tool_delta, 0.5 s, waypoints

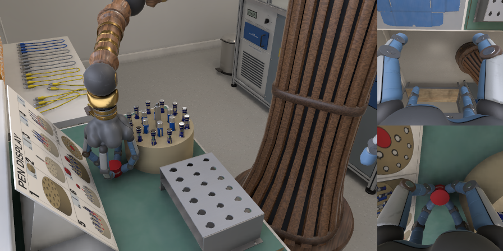R -210 647 746, 0 100 0, 100 0 -8, 40, tips 0 -31 176, 30 0 176, 0 28 175, -29 -1 176. L 395 334 382, 0 100 0, -95 0 32, 195, tips 0 110 179, 110 0 179, 0 -110 179, -110 0 179. Camera 1482, 1 56 83, 100 -1 0

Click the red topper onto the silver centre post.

R500499443500500500485t500524486i464500478m499466479r535500478 L500500500
